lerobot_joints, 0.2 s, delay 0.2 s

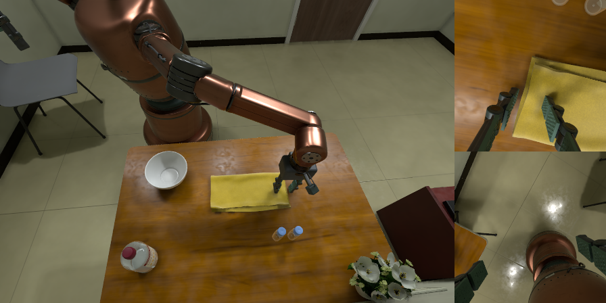R joints 153 39 -91 74 -45 100 -112, 504 80 391, 0 0 -100, 0 -100 0, 138. L joints 112 88 122 64 62 73 102, 210 915 26, 1 -1 -100, 67 -75 1, 44. Torso joints 122. Camera 586 941 739, -43 -33 -84, -63 77 1
{"right_j1.pos": 152.7, "right_j2.pos": 39.1, "right_j3.pos": -90.8, "right_j4.pos": 73.8, "right_j5.pos": -44.8, "right_j6.pos": 100.1, "right_j7.pos": -112.1, "right_grip.pos": 100, "left_j1.pos": 112.0, "left_j2.pos": 88.2, "left_j3.pos": 122.4, "left_j4.pos": 64.2, "left_j5.pos": 61.7, "left_j6.pos": 72.9, "left_j7.pos": 101.7, "left_grip.pos": 32, "t1.pos": 122.0}

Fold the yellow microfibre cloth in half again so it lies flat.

{"right_j1.pos": 152.8, "right_j2.pos": 38.9, "right_j3.pos": -90.9, "right_j4.pos": 73.5, "right_j5.pos": -44.8, "right_j6.pos": 100.2, "right_j7.pos": -112.1, "right_grip.pos": 100, "left_j1.pos": 111.4, "left_j2.pos": 88.3, "left_j3.pos": 123.2, "left_j4.pos": 64.0, "left_j5.pos": 61.2, "left_j6.pos": 72.4, "left_j7.pos": 102.0, "left_grip.pos": 2, "t1.pos": 121.7}
